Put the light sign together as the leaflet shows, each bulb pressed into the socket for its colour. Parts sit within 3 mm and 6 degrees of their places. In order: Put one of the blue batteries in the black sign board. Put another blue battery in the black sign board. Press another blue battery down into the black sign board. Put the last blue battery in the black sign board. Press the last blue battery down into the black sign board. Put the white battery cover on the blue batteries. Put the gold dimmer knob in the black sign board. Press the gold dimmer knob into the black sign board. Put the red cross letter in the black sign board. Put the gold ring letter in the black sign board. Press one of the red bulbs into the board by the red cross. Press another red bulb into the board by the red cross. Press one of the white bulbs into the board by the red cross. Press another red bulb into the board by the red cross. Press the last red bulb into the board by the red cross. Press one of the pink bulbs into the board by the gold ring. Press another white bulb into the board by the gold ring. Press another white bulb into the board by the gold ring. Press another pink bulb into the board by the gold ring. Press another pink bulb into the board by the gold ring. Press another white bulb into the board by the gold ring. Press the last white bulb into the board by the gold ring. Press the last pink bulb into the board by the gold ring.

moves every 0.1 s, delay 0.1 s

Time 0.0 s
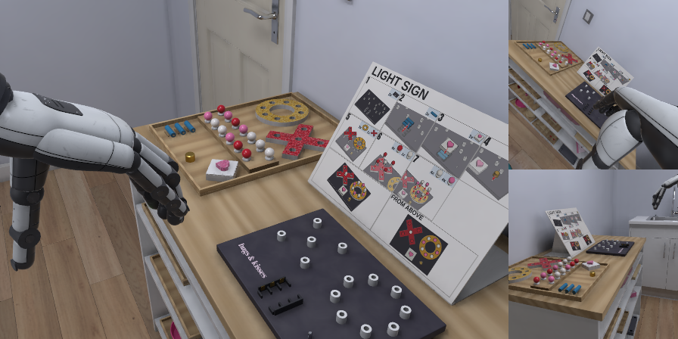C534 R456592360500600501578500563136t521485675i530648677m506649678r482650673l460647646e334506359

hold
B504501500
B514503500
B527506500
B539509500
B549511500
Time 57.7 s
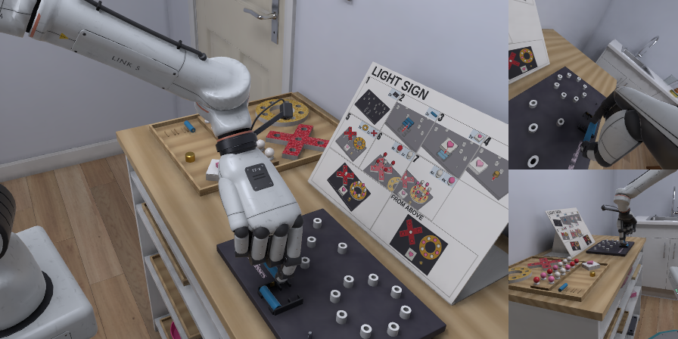C534 R509644397500600501550501413026t521534677i521600678m509563591r486560582l469559574e399534400

R506504484
R503502492
hold
hold
hold
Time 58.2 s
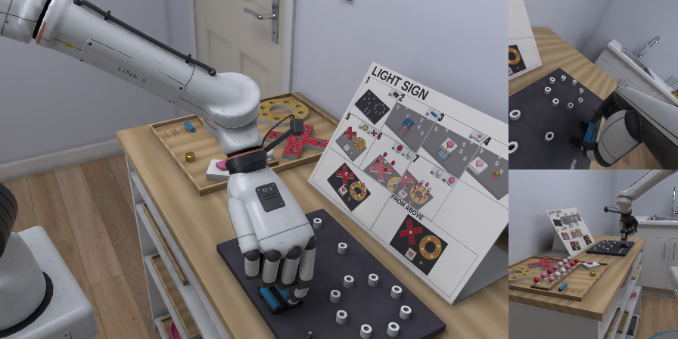C534 R512646389500600500549500413026t521534677i521600678m509563591r486560582l469559574e402534400

hold
hold
R500500501
hold
hold
hold
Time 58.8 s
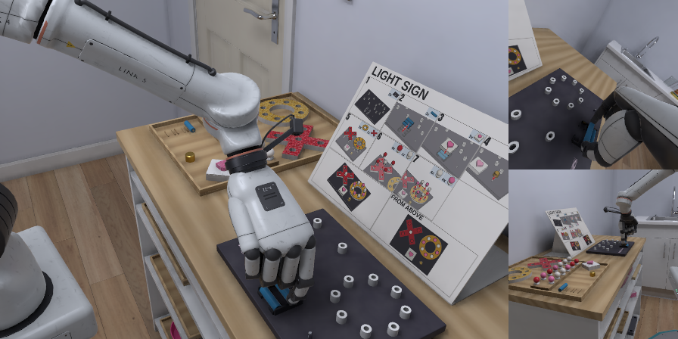C534 R512646390501600500549500413026t521534677i521600678m509563591r486560582l469559574e402534400

R499500500
R499501500
R499502500
R499502499
R499502499
hold
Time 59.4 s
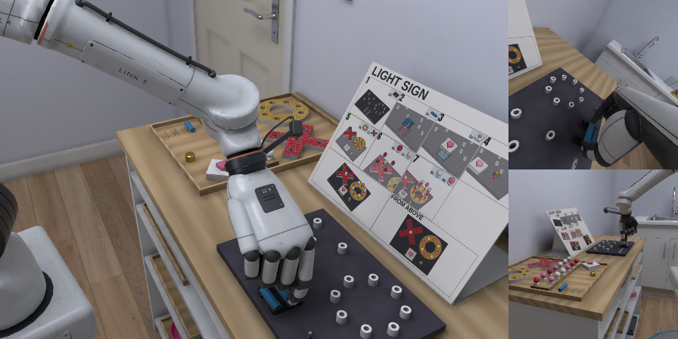C534 R512647390501600500549500413026t521534677i521600678m509563591r486560582l469559574e402534400

R500501500
R500502501
hold
R499502500
hold
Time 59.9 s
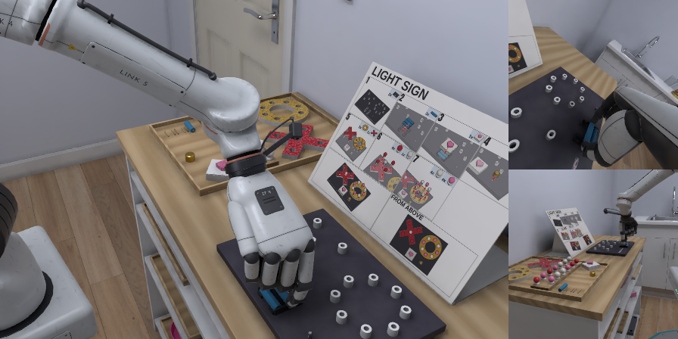C534 R512648390501600500549500413026t521534677i521600678m509563591r486560582l469559574e403534400

R500501499
R500501499
hold
R499502500
R500499500
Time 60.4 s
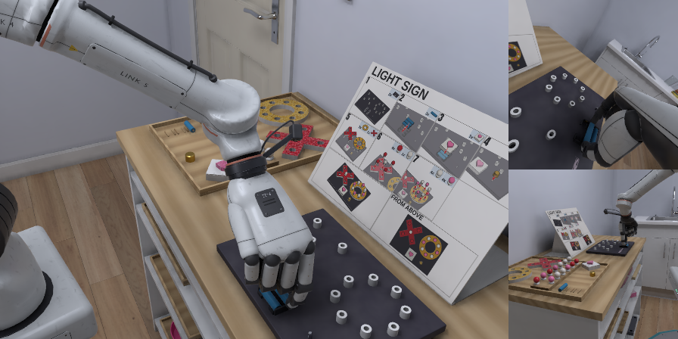C534 R512648390501600500549500413026t521534677i521600678m509563591r486560582l469559574e403534400

hold
hold
hold
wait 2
R499500499t500503500i500498500
Rt500499500i500499500
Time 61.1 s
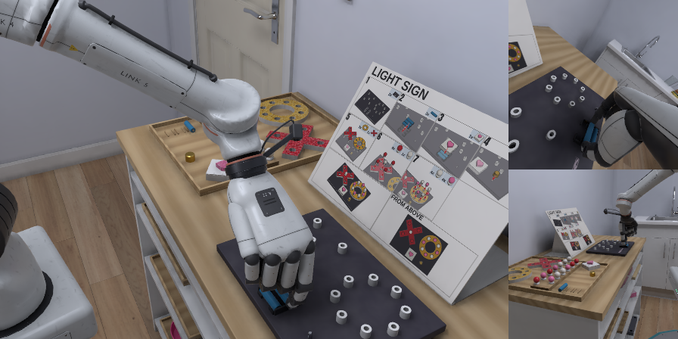C534 R512648390501600500549500413026t521534677i521600678m509563591r486560582l469559574e403534400

Ri500501500
Rt500499500i500502500
Rt500499500i500502500
Rt500499500i500502500
Ri500501500
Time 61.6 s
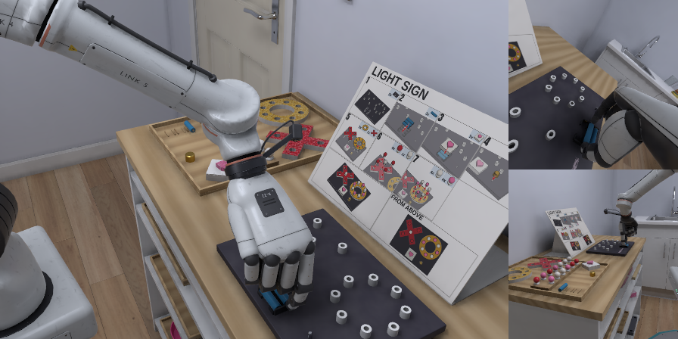C534 R512648390501600500549500413030t521531677i521602678m509563591r486560582l469559574e403534400

Ri500499500
Ri500499500
hold
R500498500
R500496500
R499493500
R499491500
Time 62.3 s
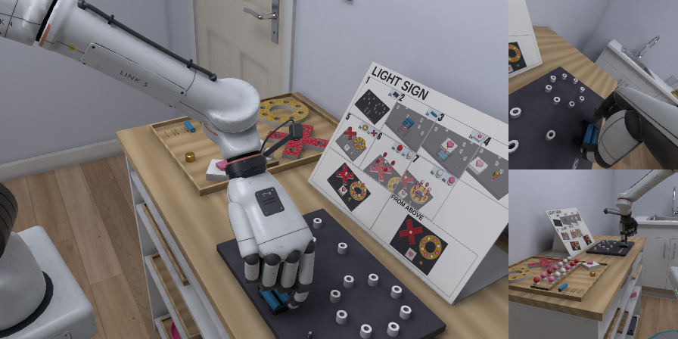C534 R512648390501600500549500413030t521531677i521602678m509563591r486560582l469559574e403534400

R500491500t500499500m500499505r500499503l500499502
R500493500i500501500m500500509
R500495500m500499510r500496505l501497505
Rm500500503r500497505l500499504
Rm500500503r500498505
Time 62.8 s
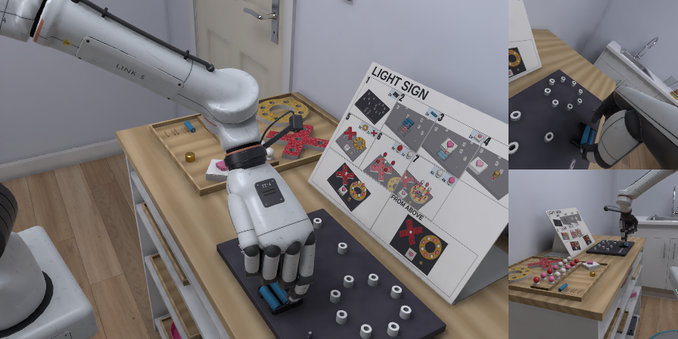C534 R512644390501600500549500413031t521530677i521603678m509562600r486558586l469557577e401534400

Rm500500503l500500502
Rm500500503r500500503l500500502
Rm500500503r500501502l500500502
Rr500501502l501500502
Rr499501502l501500502
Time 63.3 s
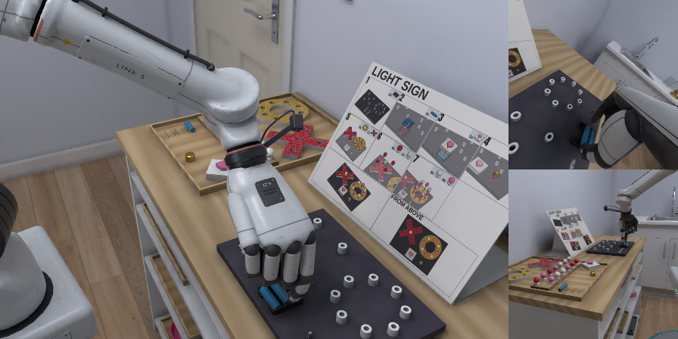C534 R512644390501600500549500413031t521530677i521603678m509561604r486556592l469557582e401534400

Rm500501501
Rl500499502
hold
hold
hold
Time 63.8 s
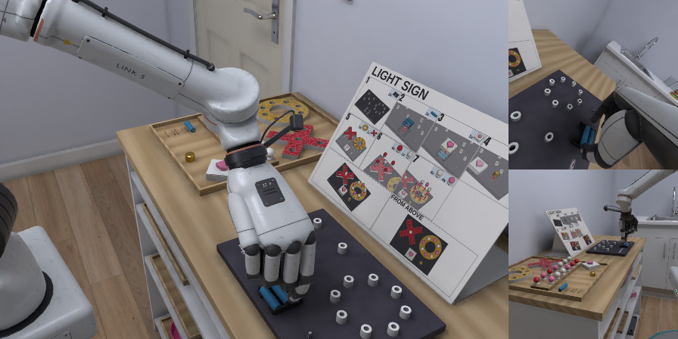C534 R512644390501600500549500413031t521530677i521603678m509562605r486557594l469556584e401534400

hold
hold
hold
hold
hold
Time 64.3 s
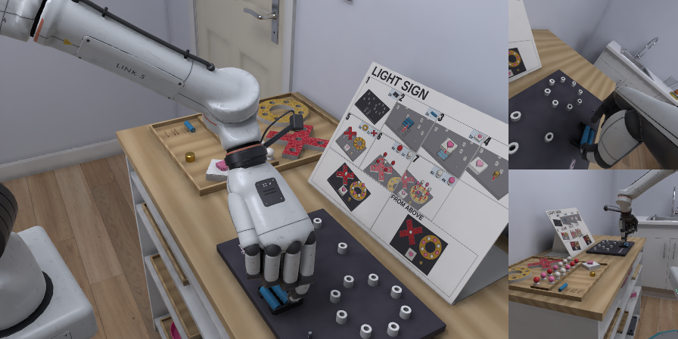C534 R512644390501600500549500413031t521530677i521603678m509562605r486557594l469556585e401534400

hold
hold
hold
hold
hold
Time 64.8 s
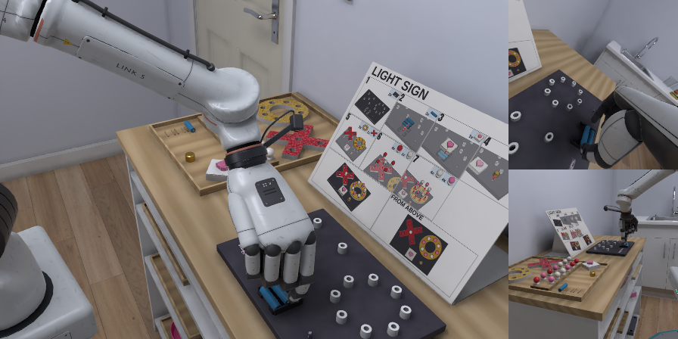C534 R512644390501600500549500413031t521530677i521603678m509562605r486557594l469556585e401534400

hold
hold
hold
hold
hold
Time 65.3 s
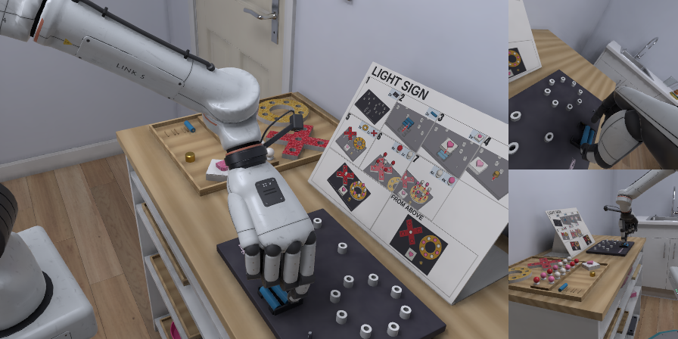C534 R512644390501600500549500413031t521530677i521603678m509562605r486557594l469556585e401534400

hold
hold
hold
hold
hold
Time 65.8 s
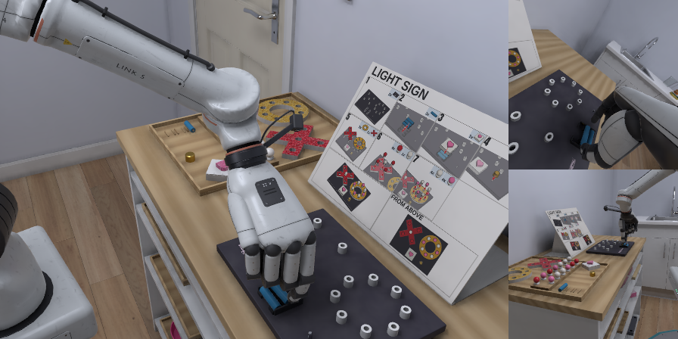C534 R512644390501600500549500413031t521530677i521603678m509562605r486557594l469556585e401534400

hold
hold
hold
hold
hold
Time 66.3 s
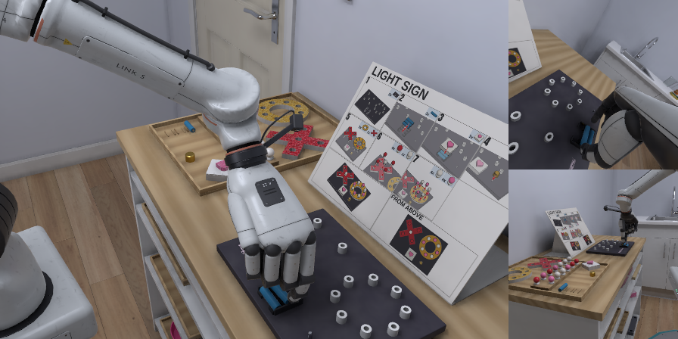C534 R512644390501600500549500413031t521530677i521603678m509562605r486557594l469556585e401534400

hold
hold
hold
hold
hold
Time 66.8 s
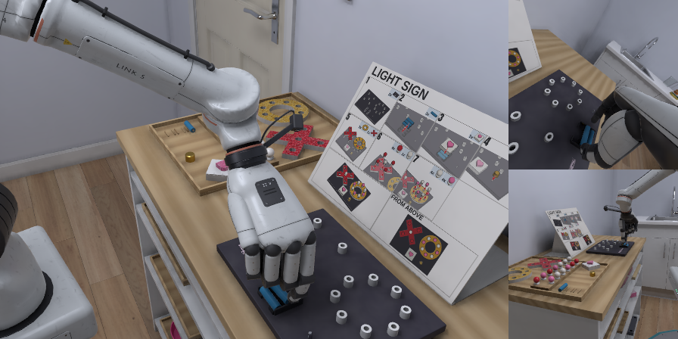C534 R512644390501600500549500413031t521530677i521603678m509562605r486557594l469556585e401534400

hold
hold
hold
R500500498t500503500i500498500
R501500497t500506500i500495500
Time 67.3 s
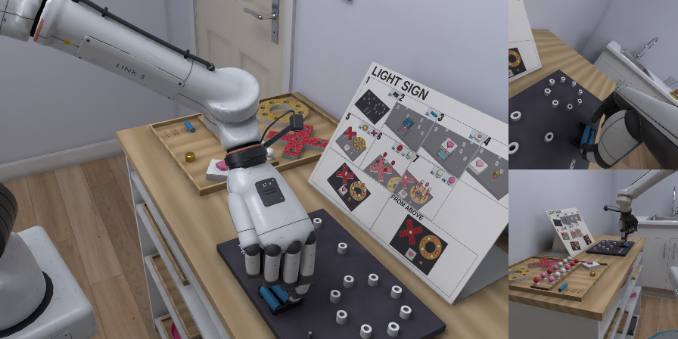C534 R512644390501600500549500413031t521530677i521603678m509562605r486557594l469556585e401534400

R501499497
R500499497t500505500i500495500
R500499498t500504500i500495500
R500499499t500504500i500495500
R500499499t500504500i500495500
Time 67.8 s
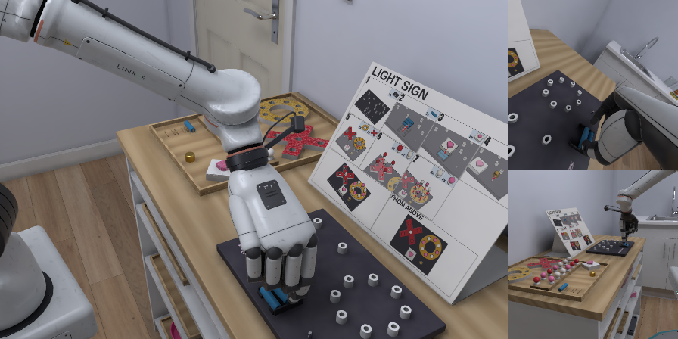C534 R513644388501600500549500413021t521537677i522597678m509562605r486557594l469556585e401534400

Rt500505500i500495500
Rt500505500i500495500
Rt500505500i500495500
Rt500505500i500494500
Rt500505500i500494500
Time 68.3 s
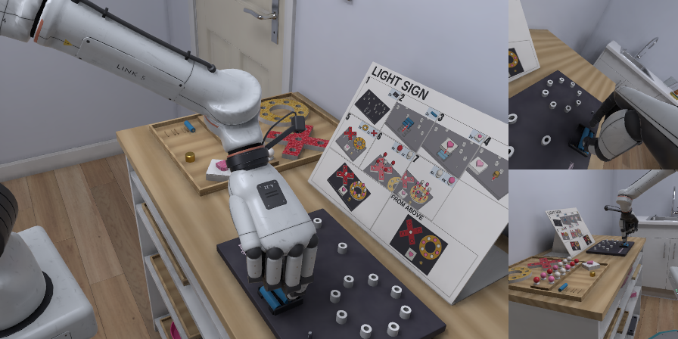C534 R513644388501600500549500413010t521545677i522590678m509562605r486557594l469556585e401534400

Rt500505500i500494500
R500500500t500505500i501494500
R500501500t500505500i501494500
R499502500t500505500i501494500
R499502500t500505500i501494500
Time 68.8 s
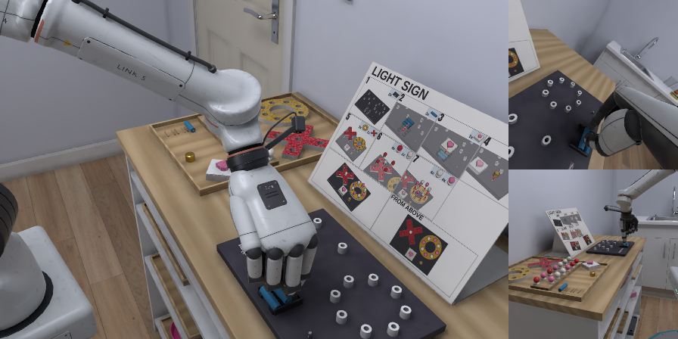C534 R513644388501600500549500413000t522552677i523580679m509562606r486557594l469556585e401534400

R499502500t500505500i501495500
Rt500502499i500497499
R500501500t500507498i501492498m500500498r500501498l501500498
R500502500t500508498m500500496r500501496l501500497
R499503500t501511497i501493497m500499495r500500496l501501496
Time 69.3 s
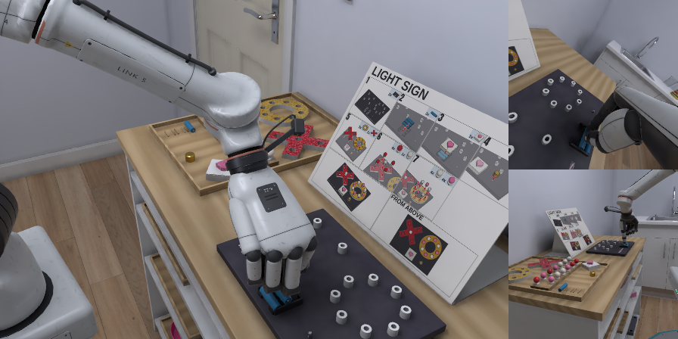C534 R513645388501600500549500413000t521555677i524573678m509562605r486557593l470556584e402534400

R499502500i501493497m500500495r500500496l501501496
R499503500t501511497i502491497m500500495r500500496l500501497
R500504500t501514495i502486495m500500496r500501496l500501497
R499504500m500500496r500501496l501501497
R499504499t501513496m500500496r500501496l501501497
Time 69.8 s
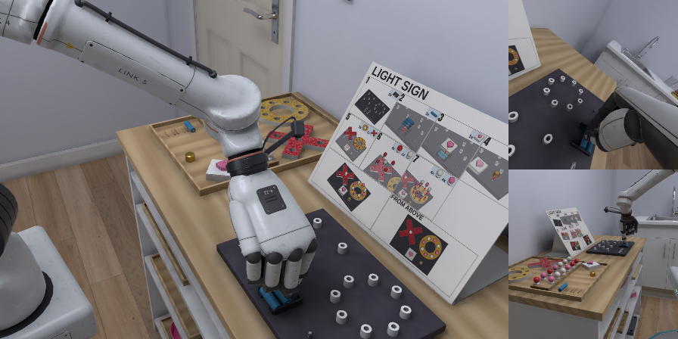C534 R513646388501600500549500413000t522558677i524574679m509562597r486557587l469557578e402534400

R499504499t501513496m500500496r500501496l500501497
Rm500500496r500501496l500501497
R499504500m500501497l500501497
R499504500i502487496m500502498r499502498
R499505500
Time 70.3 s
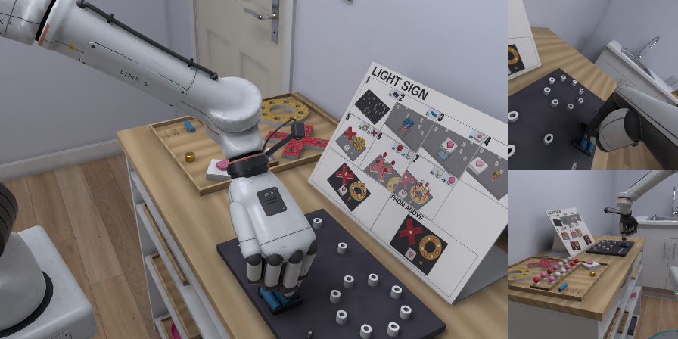C534 R513647388501600500549500413000t521559677i523574678m509562591r486559581l469559573e403534400

Rt501510497i502489496
R498506499t501505499i501495499m500499503r500500503l501499503
Rt501504499i501497499m500498507r500499506l501498505
Rt501502500i499500500m500498509r500498508l501497507
R498506500t500504499i500497499m500499508r500498507l501498507
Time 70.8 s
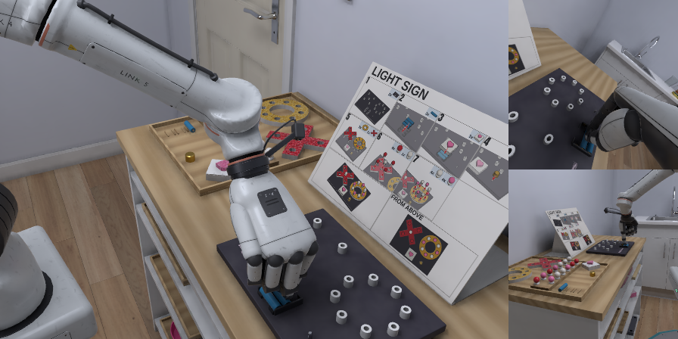C534 R513647388501600500549500413000t521558677i524574679m509562593r486559583l469558575e403534400

Rm500500506r500499505
Ri500497499r500500503l500500503
Rm500500502r500500502
hold
Rm500500501
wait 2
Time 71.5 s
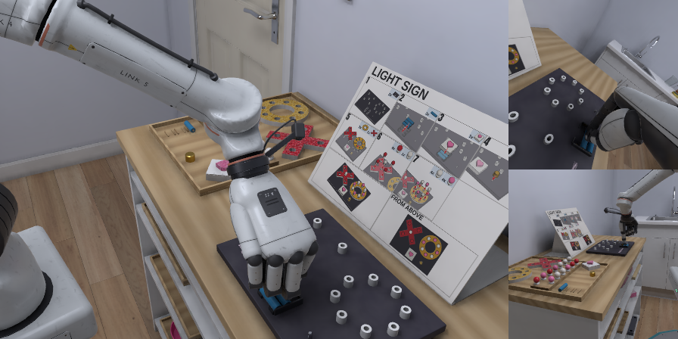C534 R513647388501600500549500413000t521558677i523575679m509561604r486557592l470556583e403534400

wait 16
R498496501t501503499
R497486504t500495500i499505500m500500501r500500501l501499501
R493482518500500500500t500483500i498519502
R487485533t501481500i498521500m500500502r500500502l500500501
R485491542t500480499i498524499l500500501
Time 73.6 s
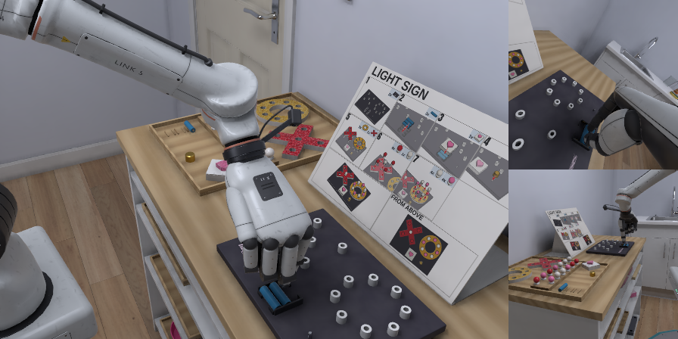C534 R511642394501600500549500413004t521547677i522584680m509561604r486557593l470555584e400534400

R484494546t500488499i499514498
R483498546
R483500545
R483501545
R482500545
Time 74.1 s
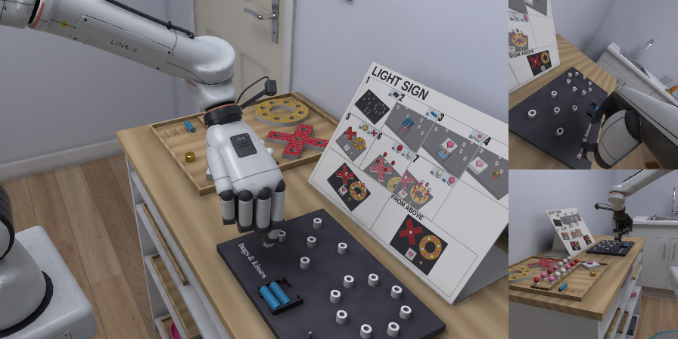C534 R502640418502600499549498413029t521531676i521602678m509562606r486557594l470555585e397534402

R483500545
R485500544
R486500543
R485499544
R484500544
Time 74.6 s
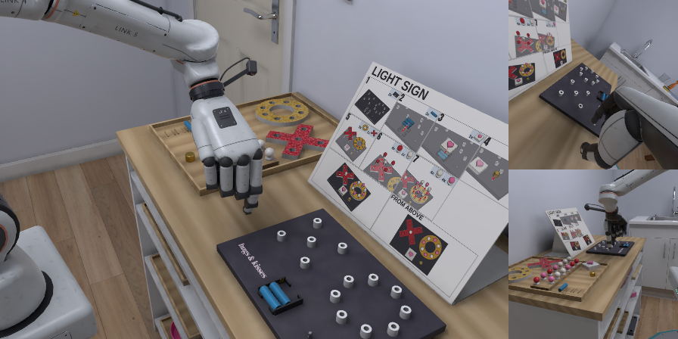C534 R493640442502600499549498413029t521531676i521602678m509562606r486557594l470555585e400534407

R483500544
R484500544
R484500546
R484501545
R484501543
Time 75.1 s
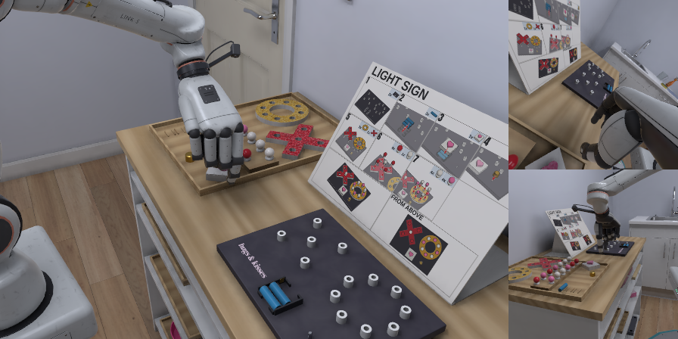C534 R484640467501600499549499413029t521531676i521602678m509562606r486557594l470555585e405537417

R484501543
R484501544502499501500
R484501545
R484501543
R485501543
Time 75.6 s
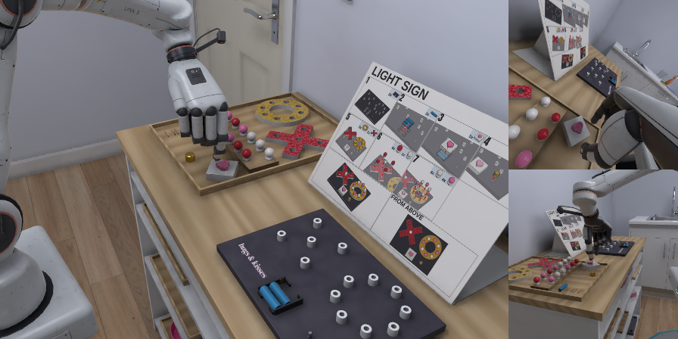C534 R475640491501600500549499413029t521531676i521602678m509562606r486557594l470555585e408542431

R486500543
R485500545
R485502545
R484504545
R485505544
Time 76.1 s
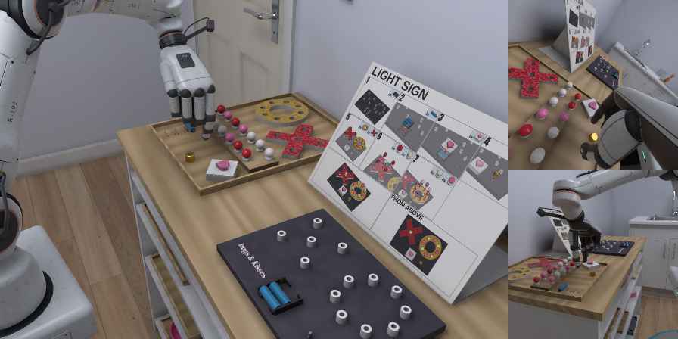C534 R466641515501600499549499413029t521531676i521602678m509562606r486557594l470555585e410551447

R486506543
R486508542
R488511536
R490514529
R493512520
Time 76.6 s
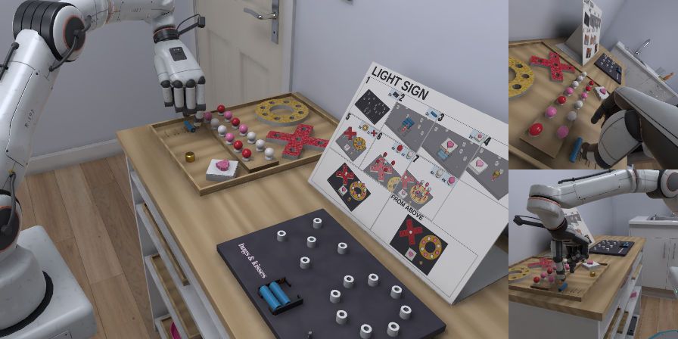C534 R459646537501600499549499413029t521531676i521602678m509562606r486557594l470555585e410567465

R495508514
R498504507
hold
hold
hold
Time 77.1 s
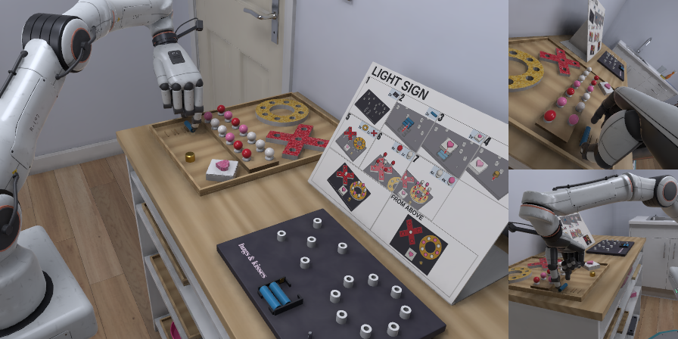C534 R457650542501600500550500413029t521531676i521602678m509562606r486557594l470555585e409575470

hold
hold
R500498498
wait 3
R500500499
R499502500
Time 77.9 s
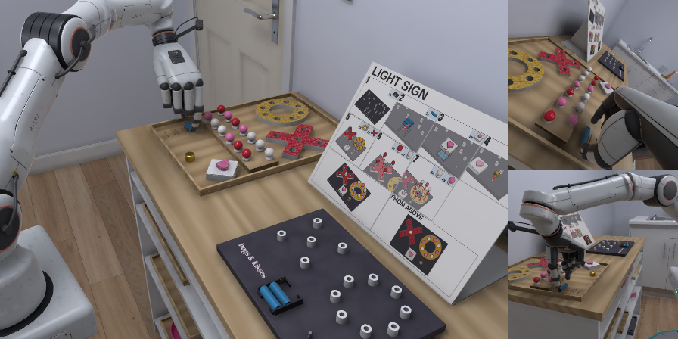C534 R457649542500600501550500413029t521531676i521602678m509562606r486557594l470555585e409574470

R499504500
R499505500
R499504500
R499503499
R499502498
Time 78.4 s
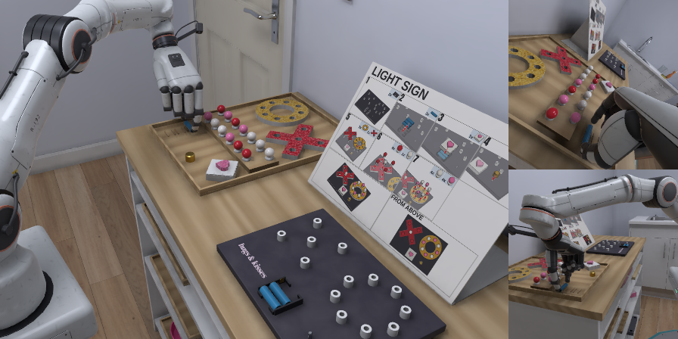C534 R457652543501600501550500413029t521531676i521602678m509562606r486557594l470555585e409575471

R499501498
R500501499
R500501499
R500501498
R500501498
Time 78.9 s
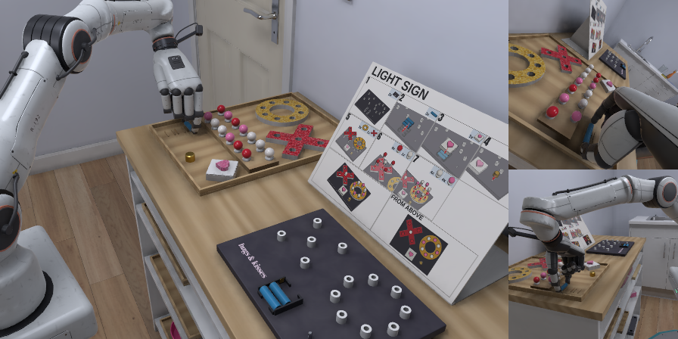C534 R457653543500600501550500413029t521531676i521602678m509562606r486557594l470555585e409575471

R500501498
hold
R500499499
hold
hold
hold
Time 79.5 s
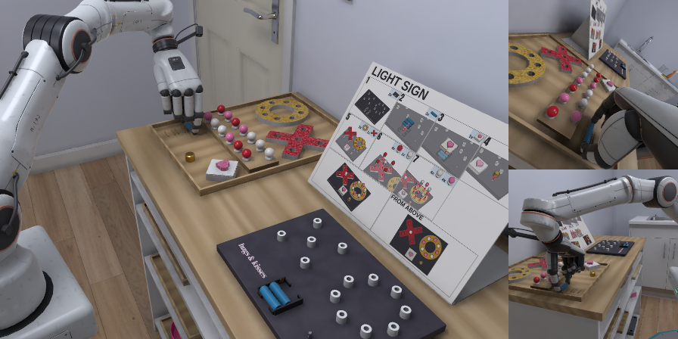C534 R457654543500600501550500413029t521531676i521602678m509562606r486557594l470555585e409575471

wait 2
Rt500502500i500498500
Rt500505500i500495500
hold
Rt500501500i500499500
Rt501503499i501495499m500500498r500500498l500500498
Rt501505499i501493499m500499495r500500496l501500496
Rt501506499r500500496
Rt500506499m500500495r500500496l501501496
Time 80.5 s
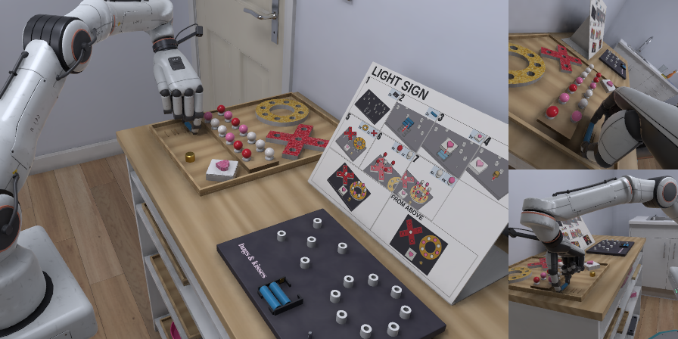C534 R457654543501600501550500413026t521533676i522600678m509561602r486557591l470555582e409575471

Rm500500495r500500496l501501496
Rm500500495r500501496
Rm500500496r500501496l500501497
Rm500501496r500501496l500501497
hold
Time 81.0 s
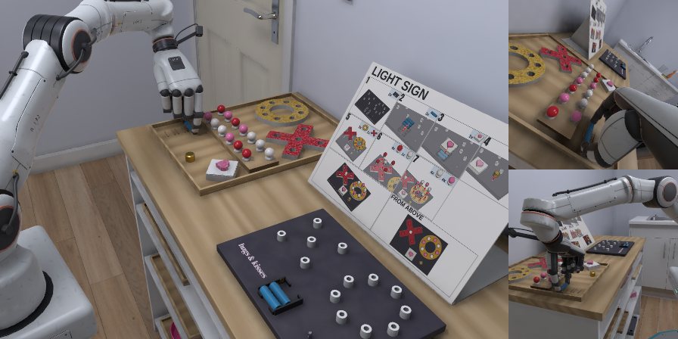C534 R457654543501600500550500413026t521533676i522600678m509561595r486558585l470557577e409575471

Rm500502498r500501497l500501498
R500498498
R500496498
R500492499m500500499r499502499
R500490499
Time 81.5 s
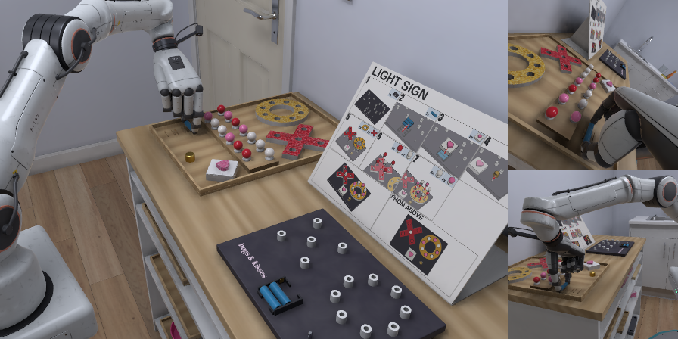C534 R457653542500600501550500413027t521533676i521600678m509563592r486559582l470558574e409575471

R500489499
R499489499
R499492499
R500496499
hold
